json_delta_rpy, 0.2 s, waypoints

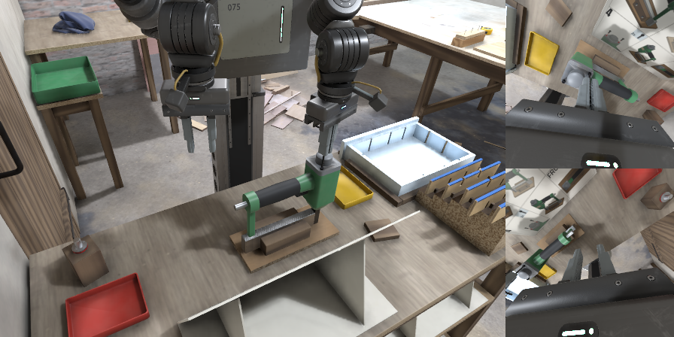R 558 -247 327, 0 0 -100, -25 -97 0, 28. L 565 14 271, 0 0 -100, 43 -90 0, 3. Base. Camera 1093 -322 687, -75 25 -61, 31 95 1

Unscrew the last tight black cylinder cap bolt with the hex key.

{"right": {"position": {"x": 0.3, "y": 0.3, "z": 0.0}}, "left": {"position": {"x": 0.2, "y": -0.3, "z": -3.0}, "rotation": {"roll": 0.0, "pitch": 0.0, "yaw": 0.2}, "grip": 0.00}}
